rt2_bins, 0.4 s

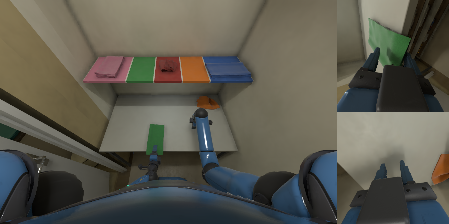R 537 -201 914, 21 0 -98, 97 -9 21, 40. L 356 96 832, 84 -1 -55, -55 1 -84, 70. Base. Head 0 54. Camera 103 0 1696, 58 0 -81, 0 -100 0

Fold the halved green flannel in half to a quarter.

0 128 128 128 128 128 128 147 124 129 129 128 124 128 190 128 128 128 128 128
